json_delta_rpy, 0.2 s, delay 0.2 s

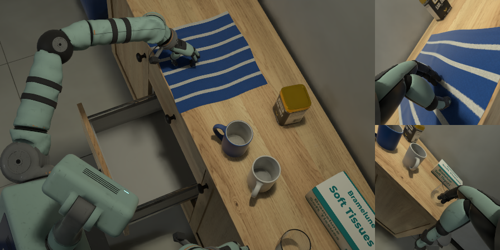R 469 -162 951, 0 0 -100, 100 0 0, 81, tips 13 -10 103, 18 89 104, 3 90 105. L 643 448 812, 2 0 -100, -94 34 -1, 37, tips 13 -17 104, 18 -66 105, 3 -66 105. Camera 208 -305 2200, 23 36 -90, 91 -40 8

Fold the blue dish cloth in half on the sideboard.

{"right": {"position": {"x": 0.4, "y": 0.5, "z": -0.1}}, "left": {"position": {"x": -15.7, "y": 8.5, "z": 19.1}, "rotation": {"roll": -0.4, "pitch": -4.2, "yaw": 0.3}, "grip": 0.70, "thumb": {"thumb_x": -0.5, "thumb_y": 2.2, "thumb_z": 0.1}, "index": {"index_x": 0.0, "index_y": -2.0, "index_z": 0.0}, "middle": {"middle_x": 0.0, "middle_y": -1.5, "middle_z": 0.0}}}
